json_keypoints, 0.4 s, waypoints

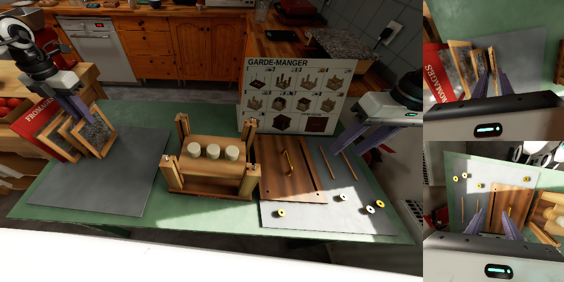R 415 -329 198, 1 1 -100, -4 100 1, 50. L 485 477 162, -1 0 -100, -1 -100 0, 28. Base. Head 6 53. Camera 144 8 546, 60 6 -80, 10 -99 0
{"right": {"points": [414.3, -330.0, 318.2, 416.5, -364.2, 198.0, 413.8, -294.1, 198.4]}, "left": {"points": [485.8, 477.4, 281.9, 485.0, 453.7, 161.9, 485.4, 501.2, 161.8]}, "base": [0.0, 0.0, 0.000], "head": [0.100, 0.919]}

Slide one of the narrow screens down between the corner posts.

{"right": {"points": [414.3, -330.1, 318.2, 416.5, -364.3, 198.0, 413.8, -294.2, 198.5]}, "left": {"points": [485.7, 477.5, 265.6, 485.1, 453.8, 145.6, 485.6, 501.3, 145.6]}, "head": [0.099, 0.919]}
